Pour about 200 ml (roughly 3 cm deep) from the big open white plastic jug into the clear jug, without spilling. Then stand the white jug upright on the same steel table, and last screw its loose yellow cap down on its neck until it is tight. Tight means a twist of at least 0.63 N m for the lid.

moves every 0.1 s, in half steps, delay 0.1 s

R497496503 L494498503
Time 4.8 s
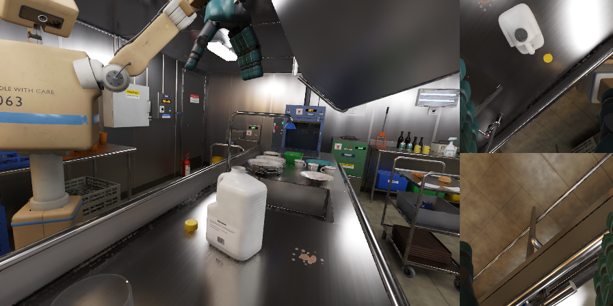C511 R336550281500600500592500539156t500404681i543593684m514593684r486593684l457593684e296511349 L493466419500600500408500461157t500597680i543407683m514407683r486407683l457407683e443406487

R497498503 L493500504
L491508502498496504500
L487524498495492510500
L482546495494486517500
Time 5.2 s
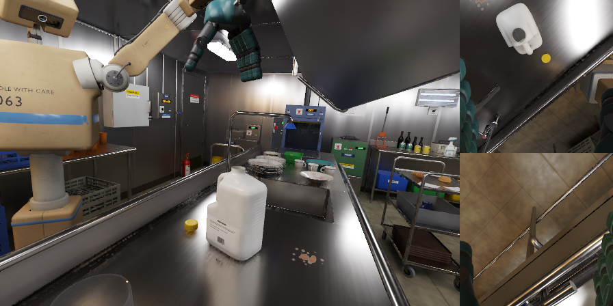C511 R336551281500600500592500539156t500404681i543593684m514593684r486593684l457593684e296511349 L492468418497600498409496459157t500597680i543407683m514407683r486407683l457407683e444407487

L473564492492478524500
L465578492490470531500
L455586490491464538500
L445594491493458545500
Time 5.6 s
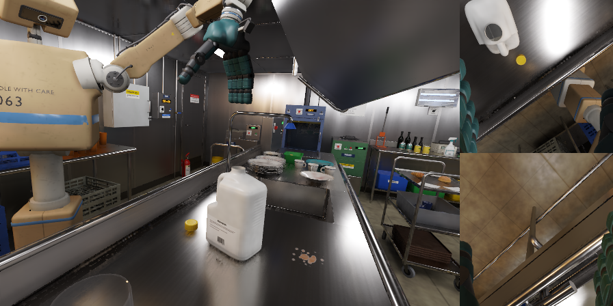C511 R336551281500600500592500539156t500404681i543593684m514593684r486593684l457593684e296511349 L484488414472595488427471439157t500597680i543407683m514407683r486407683l457407683e452416489

L435596489494450552500
L428592490496444558500
L424588494502436564500
L422578496506430571500
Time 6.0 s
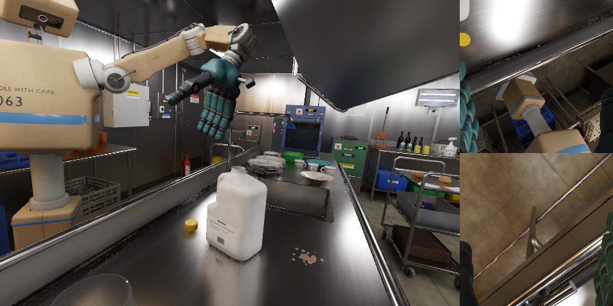C511 R336551281500600500592500539156t500404681i543593684m514593684r486593684l457593684e296511349 L471507410445578472470450419157t500597680i543407683m514407683r486407683l457407683e461432496

L424568500511428577500e523574536
L429558503518426584500
L437548506525424589500
L449538509528426592500
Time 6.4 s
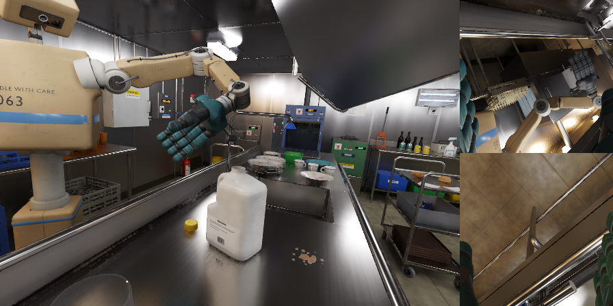C511 R336551281500600500592500539156t500404681i543593684m514593684r486593684l457593684e296511349 L457521407430543443547468418157t500597680i543407683m514407683r486407683l457407683e465450507

L463532513530428595500
L475528517532432599500
L488528522530436600500
L497530530529442599500
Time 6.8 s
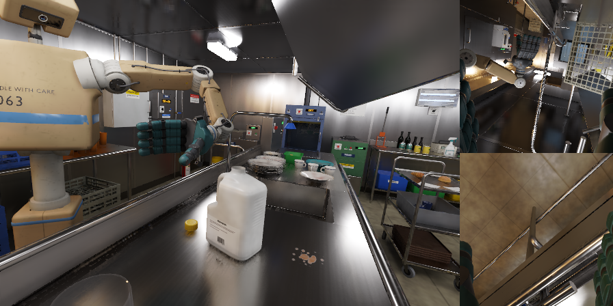C511 R336551281500600500592500539156t500404681i543593684m514593684r486593684l457593684e296511349 L453528409447512416581536454157t500597680i543407683m514407683r486407683l457407683e460466522

L503532533526448596500
L506534536522450594500
L506534538518456587500
L505534541514462580500
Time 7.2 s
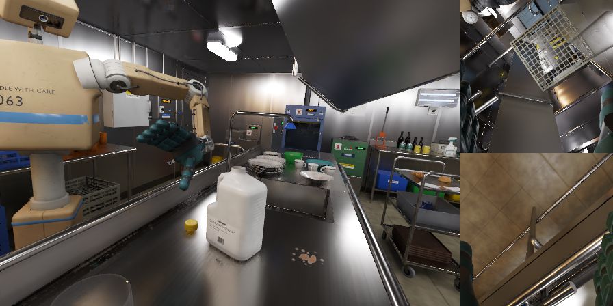C511 R336551281500600500592500539156t500404681i543593684m514593684r486593684l457593684e296511349 L456536416479500402544589491157t500597680i543407683m514407683r486407683l457407683e448479538

L504532540511466571500
L503528535509472563500
L499522531507476551500
L498518527504482540500
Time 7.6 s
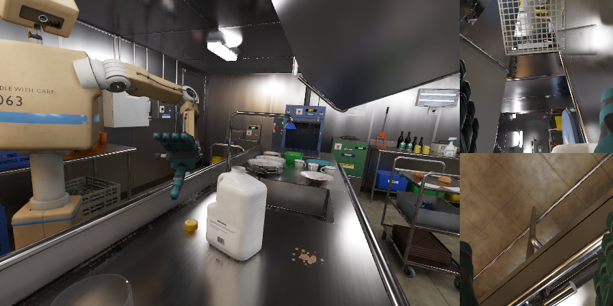C511 R336551281500600500592500539156t500404681i543593684m514593684r486593684l457593684e296510349 L457543424502502400497600502157t500597680i543407683m514407683r486407683l457407683e438484547

L496512520502486528500
L498506513501492518500
hold
hold
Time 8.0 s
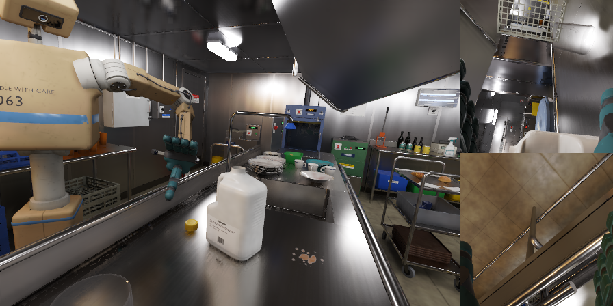C511 R336551281500600500592500539156t500404681i543593684m514593684r486593684l457593684e296510349 L457546426508504400481598502157t500597680i543407683m514407683r486407683l457407683e434485550

hold
hold
hold
L494494503
L493492504
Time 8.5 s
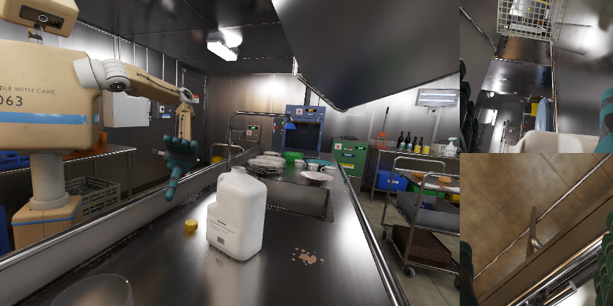C511 R336551281500600500592500539156t500404681i543593684m514593684r486593684l457593684e296511349 L457546426508504400482598502157t500597680i543407683m514407683r486407683l457407683e434485549

hold
hold
L507496502497494506500
L517496503495488513500
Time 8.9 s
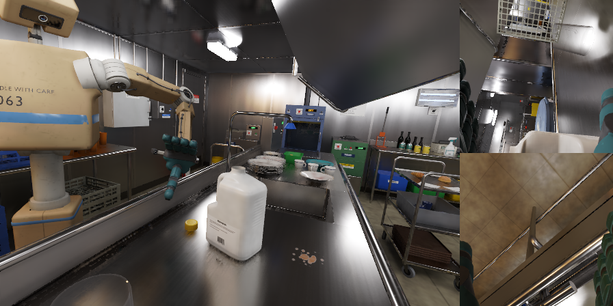C511 R336551281500600500592500539156t500404681i543593684m514593684r486593684l457593684e296510349 L457545427508504400482598502157t500597680i543407683m514407683r486407683l457407683e434485550

L523496504494484517500
L525498504494482520500
L528500507492480521500
L529502508492480524500
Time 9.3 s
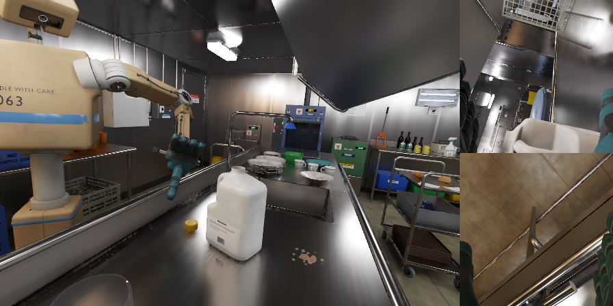C511 R336551281500600500592500539156t500404681i543593684m514593684r486593684l457593684e296510349 L463545427520501402468595494157t500597680i543407683m514407683r486407683l457407683e431489551

L529502508491480525500
L528502510491480525500
L526504511491480525500
L525504512491480525500
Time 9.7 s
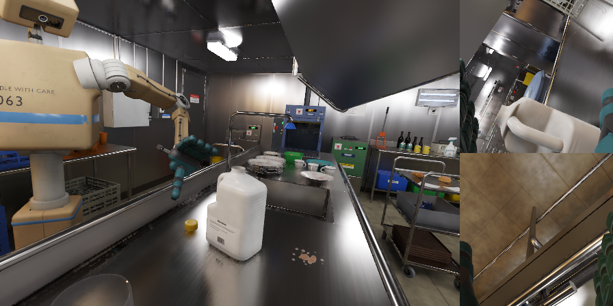C511 R336551281500600500592500539156t500404681i543593684m514593684r486593684l457593684e296510349 L470547429534500406453586482157t500597680i543407683m514407683r486407683l457407683e427494552

L521506514491480525500
L518510513491480525500
L517512512489482524500
L518512511488482525500
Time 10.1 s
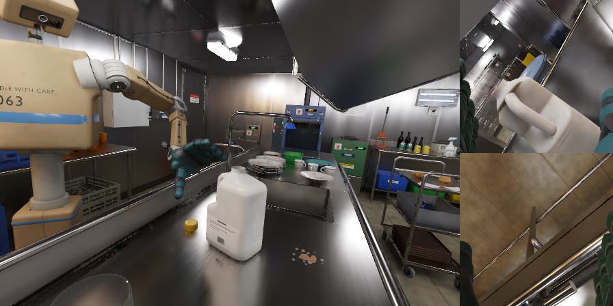C511 R336551281500600500592500539156t500404681i543593684m514593684r486593684l457593684e296510349 L476549432548501412440574468157t500597680i543407683m514407683r486407683l457407683e422499553

L517514512489482526500
L514518512489484526500
L511518512489484526500
L511518512489484526500
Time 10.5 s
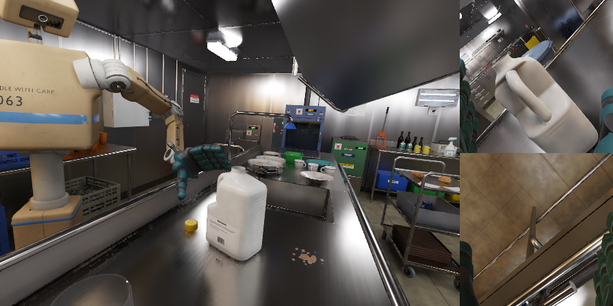C511 R336551281500600500592500539156t500404681i543593684m514593684r486593684l457593684e296510349 L480554434558504418432557454157t500597680i543407683m514407683r486407683l457407683e418505553

L508520512488484528500
L505522512486486526500
L502522511486486526500
L501522510488486528500
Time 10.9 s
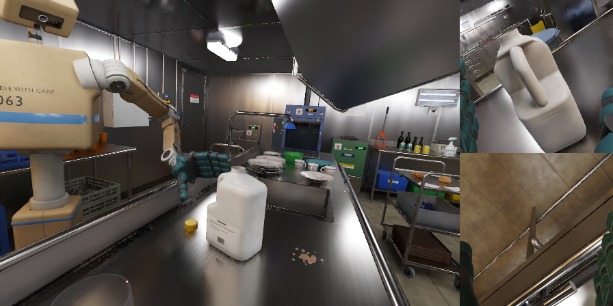C511 R336551281500600500592500539156t500404681i543593684m514593684r486593684l457593684e296510349 L483560436566510426428535440157t500597680i543407683m514407683r486407683l457407683e413510552

L498522507486486529500
L497522506486486526500
L497522503488488525500
L497522503488490522500
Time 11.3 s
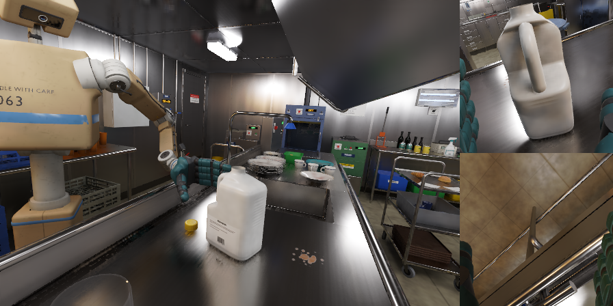C511 R336551281500600500592500539156t500404681i543593684m514593684r486593684l457593684e296510349 L483565437571516431429513430157t500597680i543407683m514407683r486407683l457407683e409515551

L497516503491492519500
L497512503492494515500
L497504500495496510500
hold
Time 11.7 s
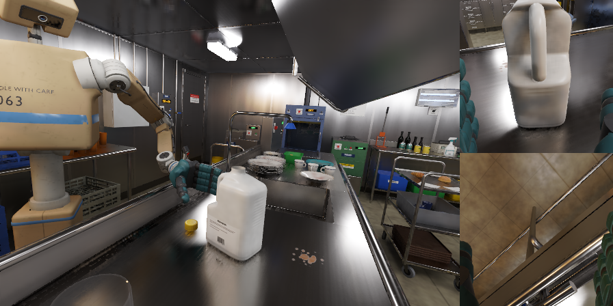C511 R336551281500600500592500539156t500404681i543593684m514593684r486593684l457593684e296510349 L483569437572520434432500427157t500597680i543407683m514407683r486407683l457407683e407517550

hold
hold
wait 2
L498498504
hold
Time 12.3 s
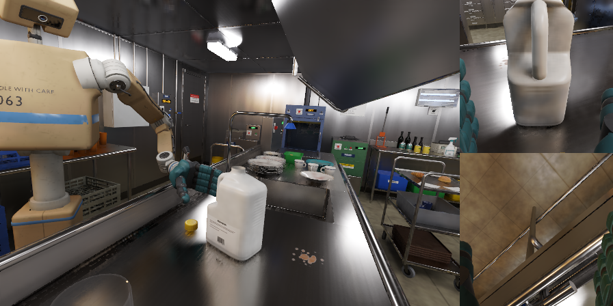C511 R336551281500600500592500539156t500404681i543593684m514593684r486593684l457593684e296510349 L483569437572521434432500426157t500597680i543407683m514407683r486407683l457407683e408517550

hold
hold
L508500485
L521504467
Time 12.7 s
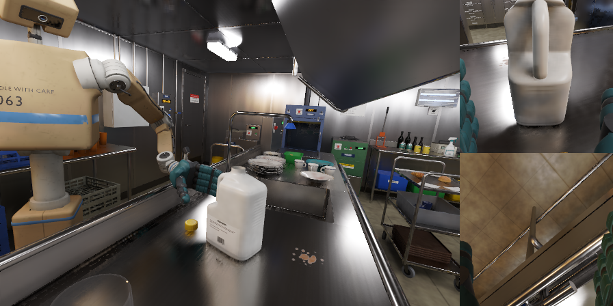C511 R336550281500600500592500539156t500404681i543593684m514593684r486593684l457593684e296510349 L484569436572521434432500426157t500597680i543407683m514407683r486407683l457407683e408518549

L534508455
L543512449
L546512449
L546510455
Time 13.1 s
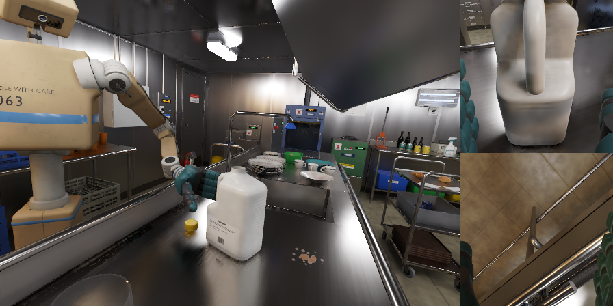C511 R336551281500600500592500539156t500404681i543593684m514593684r486593684l457593684e296510349 L493572425572520434432500426157t500597680i543407683m514407683r486407683l457407683e415526540

L540508463
L532504467
L524500475
L516498482
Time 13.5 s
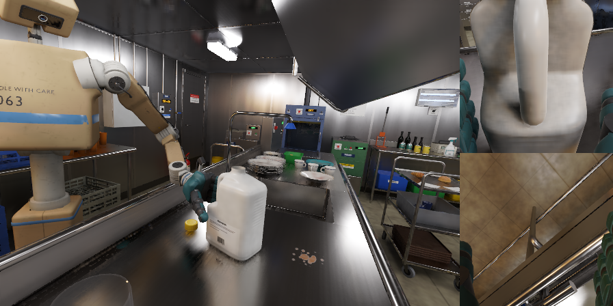C511 R336551281500600500592500539156t500404681i543593684m514593684r486593684l457593684e296511349 L501574417572521434432500426157t500597680i543407683m514407683r486407683l457407683e420531532

L507498493
hold
L498496504
Lt500497500i500503500m500503500r500503500l500503500
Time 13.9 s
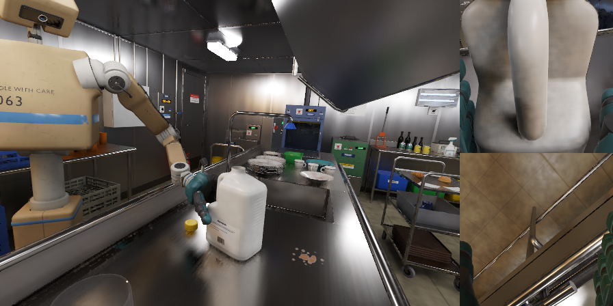C511 R336551281500600500592500539156t500404681i543593684m514593684r486593684l457593684e296511349 L502574416572521434432500426157t500596680i543407683m514407683r486407683l457407683e421531531

Lt500491500i500508500m500508500r500508500l500508500
Lt500488500i500512500m500512500r500512500l500512500
Lt500489500i500511500m500511500r500511500l500511500
Lt500490499i500511500m500511500r500511500l500511500
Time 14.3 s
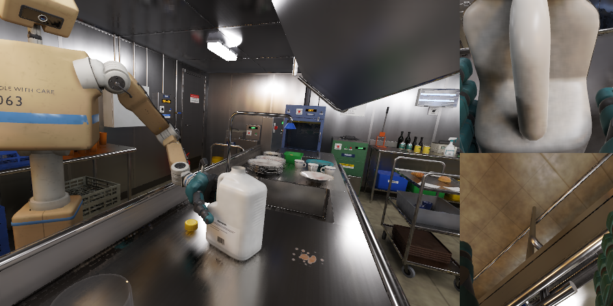C511 R336551281500600500592500539156t500404681i543593684m514593684r486593684l457593684e296511349 L502574416572521434432500426142t500586681i543418684m514418684r486418684l457418684e421531531

Lt500490500i500511500m500511500r500511500l500511500
Lt500490500i500511500m500511500r500511500l500511500
Lt500490500i500511500m500511500r500511500l500511500
Lt500490500i500499500m500499500r500504500l500511500
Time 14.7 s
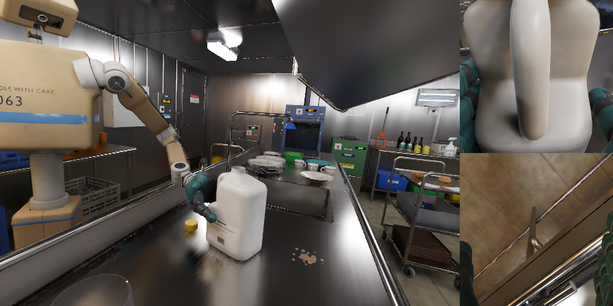C511 R336551281500600500592500539156t500404681i543593684m514593684r486593684l457593684e296511349 L503575417572521434433500426120t500575681i543430684m514430684r486430684l457430684e422531531

L494496500t500490499r500497500l500498500
Lt500490499
Lt500494500i500506500m500506500r500506500l500505500
Lt500485502i500515501m500515501r500512501l500512501
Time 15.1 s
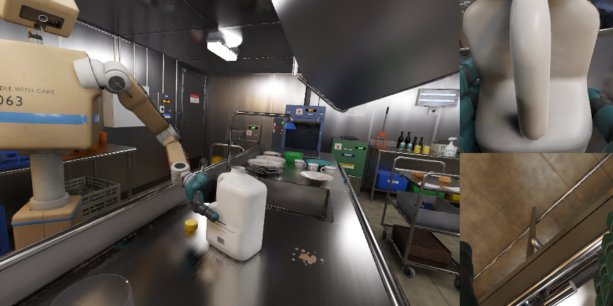C511 R335551281500600500592500539156t500404681i543593684m514593684r486593684l457593684e296511349 L502574416572521434433500426114t500567680i543428684m514428684r486428684l457428684e421531531

Lt500475501i500520501m500520501r500517501l500517501
Lt500474500i500517501m500517501r500515501l500514501
Lt500471499i500518500m500518500r500515500l500514500
Li500517500m500517500
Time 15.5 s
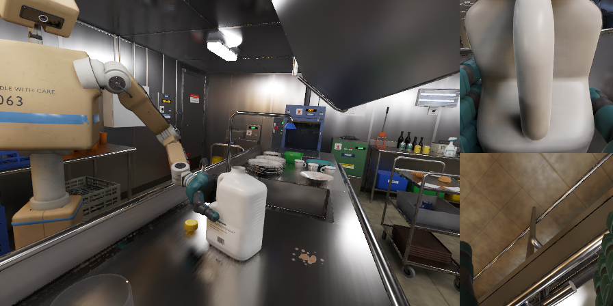C511 R336551281500600500592500539156t500404681i543593684m514593684r486593684l457593684e296511349 L503575417572521434433500426111t500568681i543431684m514431684r486431684l457431684e421531531

hold
hold
L494484500
L494470500
L496454498
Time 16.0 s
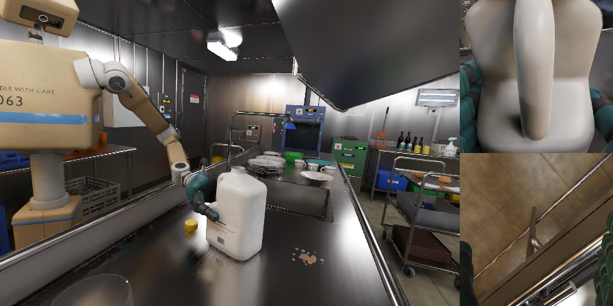C511 R336551281500600500592500539156t500404681i543593684m514593684r486593684l457593684e296511349 L503574417572522434433500426111t500569681i543432683m514432683r486432683l457432683e422530532

L493442498i500515501m500515501l500515501
R491496505 L492440497
L492442500
L494460500
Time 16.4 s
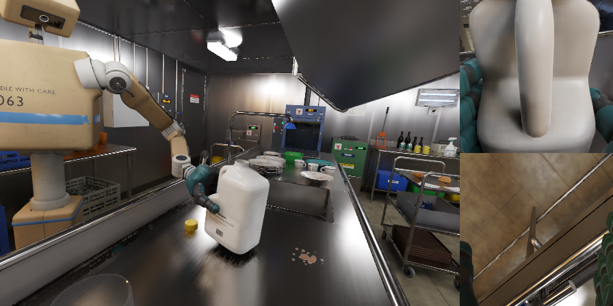C511 R336550281500600500592500539156t500404681i543593684m514593684r486593684l457593684e295511349 L502566417572523434433500426111t500569680i543432683m514432683r486432683l457432683e428522535

hold
L497488500
hold
hold
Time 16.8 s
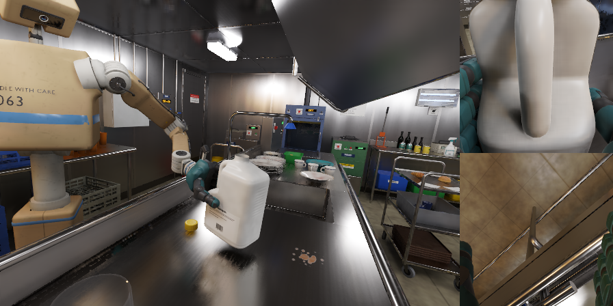C511 R336551281500600500592500539156t500404681i543593684m514593684r486593684l457593684e295511349 L503564417572523434432500426111t500569680i543432683m514432683r486432683l457432683e429521535

hold
L488486478503502489500
L483486453509504481500
L476482427514506476500
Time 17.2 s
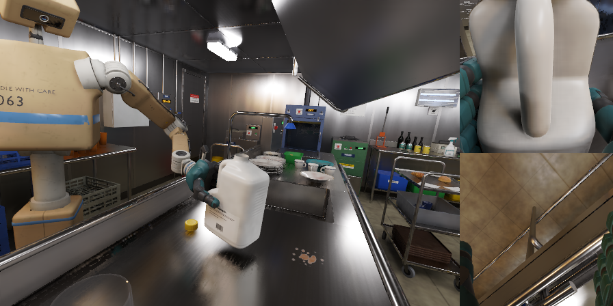C511 R336550281500600500592500539156t500404681i543593684m514593684r486593684l457593684e295511349 L502563414572522434432505427111t500569680i543432683m514432683r486432683l457432683e427527532

L472482414515508472500
L470480405517510471500
L471480404518510470500
L473476406518510470500
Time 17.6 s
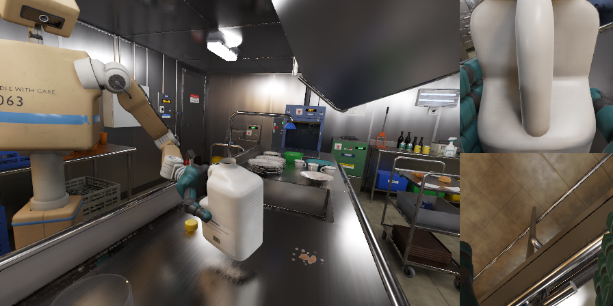C511 R336551281500600500592500539156t500404681i543593684m514593684r486593684l457593684e295511349 L497562395572518433431528433111t500570680i543433684m514433684r486433684l457433684e419543515

L471474407518510470500
L470472405518510470500
L467474405518510470500
L467476402518512470500
